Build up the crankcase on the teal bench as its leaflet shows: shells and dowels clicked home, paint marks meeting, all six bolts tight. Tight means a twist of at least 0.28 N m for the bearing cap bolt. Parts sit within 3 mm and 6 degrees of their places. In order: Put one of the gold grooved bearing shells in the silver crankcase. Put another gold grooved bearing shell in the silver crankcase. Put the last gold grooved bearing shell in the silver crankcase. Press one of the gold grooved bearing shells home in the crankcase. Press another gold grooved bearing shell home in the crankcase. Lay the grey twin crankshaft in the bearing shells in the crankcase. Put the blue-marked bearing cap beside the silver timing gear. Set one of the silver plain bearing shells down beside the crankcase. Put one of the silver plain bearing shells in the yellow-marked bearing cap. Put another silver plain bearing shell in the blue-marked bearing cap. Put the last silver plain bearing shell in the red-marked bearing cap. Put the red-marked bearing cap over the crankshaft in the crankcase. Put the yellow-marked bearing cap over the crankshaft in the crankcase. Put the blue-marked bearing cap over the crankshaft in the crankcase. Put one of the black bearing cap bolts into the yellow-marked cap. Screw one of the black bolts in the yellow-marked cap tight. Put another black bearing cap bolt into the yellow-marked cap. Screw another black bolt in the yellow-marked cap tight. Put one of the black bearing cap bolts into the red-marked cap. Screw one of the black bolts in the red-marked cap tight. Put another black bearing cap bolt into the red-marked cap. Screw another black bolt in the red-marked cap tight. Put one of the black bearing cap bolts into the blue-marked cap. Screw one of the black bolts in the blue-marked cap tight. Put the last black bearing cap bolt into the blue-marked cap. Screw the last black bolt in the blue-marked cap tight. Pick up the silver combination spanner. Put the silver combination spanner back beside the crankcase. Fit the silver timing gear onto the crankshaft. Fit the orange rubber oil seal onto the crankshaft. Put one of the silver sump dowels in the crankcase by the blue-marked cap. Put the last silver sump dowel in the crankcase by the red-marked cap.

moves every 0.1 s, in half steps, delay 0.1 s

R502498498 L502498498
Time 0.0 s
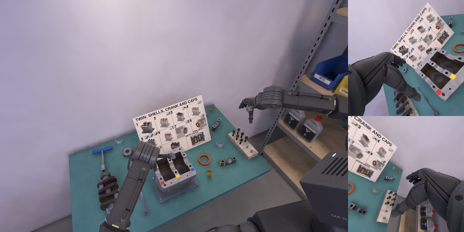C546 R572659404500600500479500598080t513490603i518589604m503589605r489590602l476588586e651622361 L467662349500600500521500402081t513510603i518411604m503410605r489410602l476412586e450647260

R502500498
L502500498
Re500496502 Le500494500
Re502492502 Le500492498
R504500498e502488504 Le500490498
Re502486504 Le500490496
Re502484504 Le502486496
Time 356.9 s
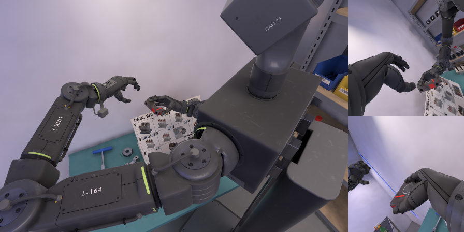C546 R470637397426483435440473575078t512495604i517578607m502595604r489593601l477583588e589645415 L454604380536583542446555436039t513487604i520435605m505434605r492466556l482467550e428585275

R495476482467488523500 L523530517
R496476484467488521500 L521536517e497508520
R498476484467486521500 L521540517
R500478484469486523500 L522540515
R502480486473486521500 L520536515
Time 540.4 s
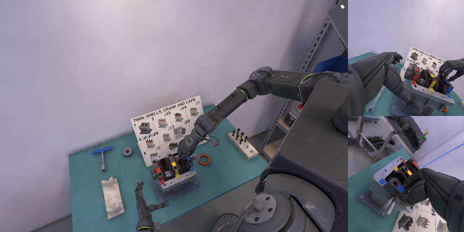C546 R502690369496600507412500452016t513526604i518554605m504554605r490551602l477550592e584619413 L468687324550535579578520441081t512525595i518396595m503396596r490396593l476399575e473618234

Rt500502500i500498500m500499500
Rt500499500i500501500m500501499r500501500l500501500
Rt500499500i500502500m500502500r500502500l500503500
Rt500499500i500503500m500503500r500503500l500504500
Rt500498500i500503500m500503500r500504500l500504500
Rt500494500i500505500m500506500r500508500l500507500
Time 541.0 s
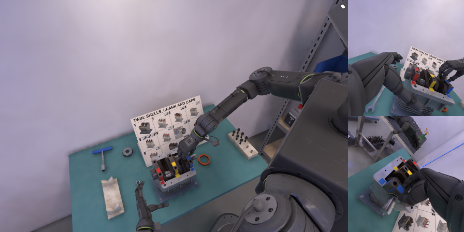C546 R502690369496600507412499452019t513523605i518556606m504555605r490552602l477552592e584619413 L468687324550535579578520441081t512525595i518396595m503396596r490396593l476399575e472618234

Rt500493500m500504500r500508500l500509500
Rt500496500m500503500l500508500
hold
hold
hold
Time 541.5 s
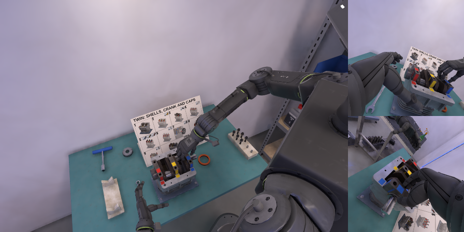C546 R502690369496600507412499452031t513517605i518561606m503561605r490562602l477563592e584619413 L468687324550535579578520441081t512525595i518396595m503396596r490396593l476399575e473618234

R502498500
R502492500
R500486498
R500472500
R502460500
R502454500
R504458500
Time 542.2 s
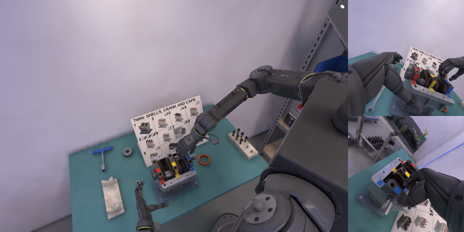C546 R502686369496600507412499452031t513517605i518561606m503561605r490562602l477563592e584618413 L468687324550535579578520441081t512525595i518396595m503396596r490396593l476399575e473618234

R504466498498498500500
R502474500
R502484500
R502492500500500500500
hold
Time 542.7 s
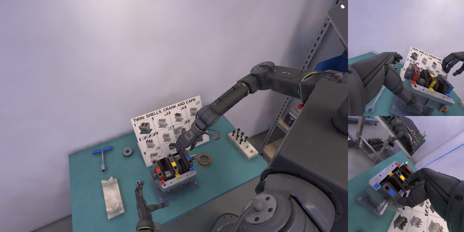C546 R502680368495600506412499452031t513517605i518561606m503561605r490562602l477563592e585614415 L468687324550535579578520441081t512525595i518396595m503396596r490396593l476399575e473618234

hold
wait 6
Rt500499500i500501500
Rt500494501i499508501m500493496r500496499
Rt499485501i497517501m501480483r500485490l502489497
Rt500477499i496521499m501478470r501474474l505475486
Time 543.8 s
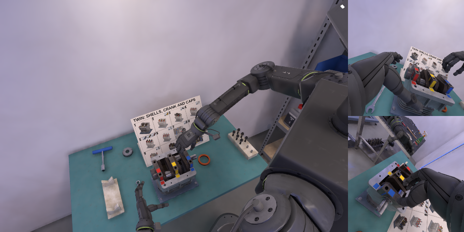C546 R502679368496600506412499452033t513516605i518564606m503560604r490561602l477563592e585614415 L468687324550535579578520441081t512525595i518396595m503396596r490396593l476399575e473618234

Rt500479498i496519497m501485466r502477461l506471468
Ri498512497m501494476r502488468l503483466
Ri498505498m501498491r501498481l501495474
Rt500498499m500500495l500500491
Rr500501497l500500496
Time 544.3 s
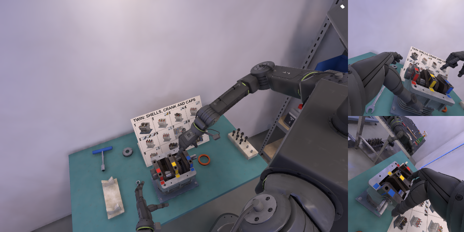C546 R502679368496600506412499452059t513490603i513588604m505536565r492533558l482533553e585614415 L468687324550535579578520441081t512525595i518396595m503396596r490396593l476399575e473618234

Rt500499500
Rr500500499
Rl500500499
hold
Rt500505501i500497501
R516500506t500511501i500487502
R533502517500502500500t500516501i500482502
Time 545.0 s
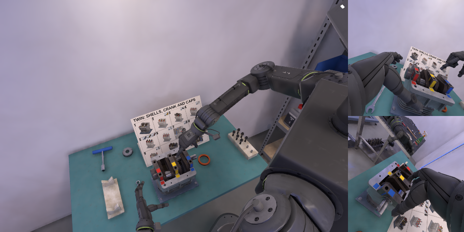C546 R502679368496600506412499452059t513490603i512588604m505537562r492534556l482533550e585614415 L468687324550535579578520441081t512525595i518396595m503396596r490396593l476399575e473618234

R561506532498506500500t500513500
R585510545496508498500t500512500i500489500
R602512555496508498500t500513500i500489500
R610514559496508498500
R612516559496508498500t500512499i501490499m500500499r500500499l500500499e604464509
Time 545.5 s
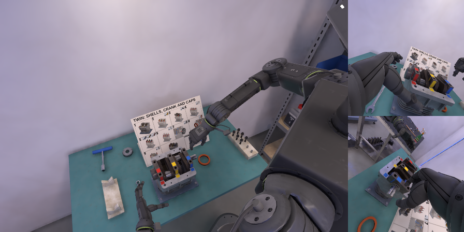C546 R516681376496600505410499456024t513513605i512564606m505537562r492534556l482533550e598613418 L468687324550535579578520441081t512525595i518396595m503396596r490396593l476399575e473618234

R612516559496510496500t500499500i500497500m500500501r499500500
R610514559496510496500t500502500i500498500m500500501
R610514561496510496500t501509498i501489497m500500499r500500499
R610514559496508498500t500499500i500499500m500500499r501500500
R610516559496508498500t500499500m500500501l501500501
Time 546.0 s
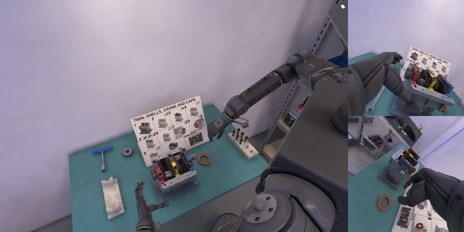C546 R539684389498600502408499462010t513523604i513554604m505537562r491534555l482533550e620605418 L468687324550535579578520441081t512525595i518396595m503396596r490396593l476399575e472618234

R608520559498508498500t499497501m500500501r500500501
R606526559498510498500
R602534559498510498500
R598546559498510498500
R594554557500510498500
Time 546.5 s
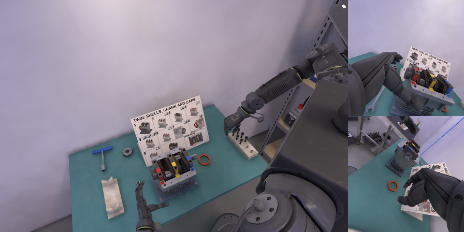C546 R560690401499600500405499468015t512520604i513558605m505537562r492534556l482533550e636597414 L469687324550536579578520441081t512525595i518396595m503396596r490396593l476399575e472619234

R590562557500508498500
R588568557500508500500
R584572554500508500500
R571574544502508502500
R551576531
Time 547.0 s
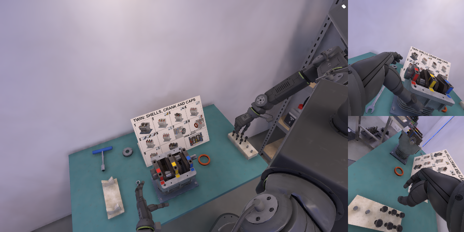C546 R578703413500600499404500473015t512520604i513558605m505537562r492534556l482533550e642599411 L469687325550536579578520441081t512525595i518396595m503396596r490396593l476399575e472618234

R533568517e496554484
R516554508502502500500
R508536500
hold
hold
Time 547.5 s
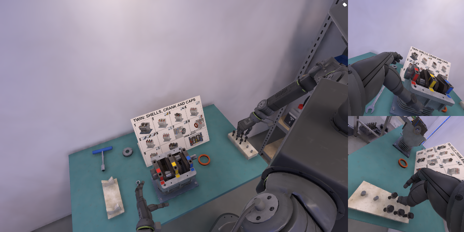C546 R584715416499600499403499475015t512520604i513558605m505537562r492534556l482533550e641609408 L469687325550536579578520441081t512525595i518396595m503396596r490396593l476399575e473618234

hold
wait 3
R498500500
hold
hold
R500498498
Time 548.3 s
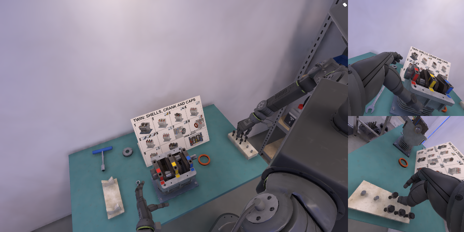C546 R583716416500600500403500476015t512520604i513558605m505537562r492534556l482533550e641609408 L469687325550536579578520441081t512525595i518396595m503396596r490396593l476399575e473618234

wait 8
R502500498500498500500t500502500i500498500
R502504498500494500500t500501500i499499500e502510496
R504508498500488500500
R506512496500484500500
R506512496500482500500
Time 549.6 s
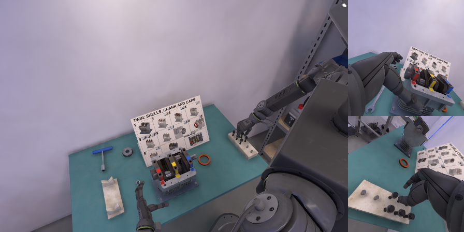C546 R584716416500600500404500473013t512521604i512557605m505537562r492534556l482533550e641610407 L469687325550536579578520441081t512525595i518396595m503396596r490396593l476399575e472618234

R504514498500482500500
R504514498500484498500e494520496
R504514498500486498500
R504514498500488500500
R504512498500490500500
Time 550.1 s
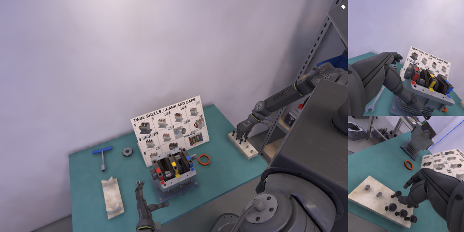C546 R584719416500600500408500461013t512521604i512557605m505537562r492534556l482533550e639614407 L469687325550536579578520441081t512525595i518396595m503396596r490396593l476399575e472619234

R502514498500492500500
R502514498
R500514500
R502514500
R502512498502500500500
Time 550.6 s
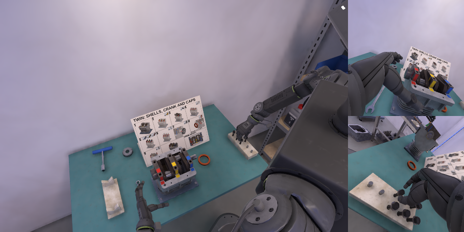C546 R585722416500600499410500457013t512521604i512557605m505537562r492534556l482533550e638617406 L469687325550536579578520441081t512525595i518396595m503396596r490396593l476399575e472619234

hold
R502504498
hold
hold
hold
